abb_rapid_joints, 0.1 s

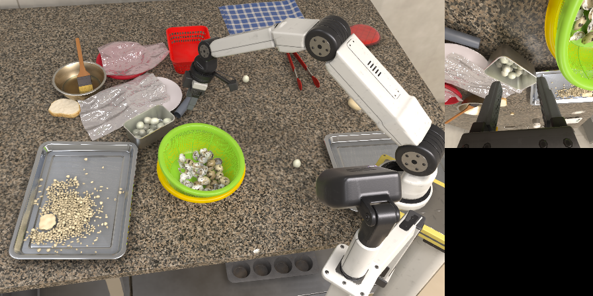R joints 1 53 72 16 43 -51, 722 30 174, 23 19 -95, -64 77 -1, 42. Camera 105 828 1134, 35 -55 -76, -82 -57 5
MoveAbsJ [0.5,53.1,71.8,16.3,42.6,-51.2], vmax, fine, tool0;
g_MoveTo 42.4;

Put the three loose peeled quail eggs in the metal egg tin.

MoveAbsJ [1.0,46.3,83.0,11.6,44.1,-57.5], vmax, fine, tool0;
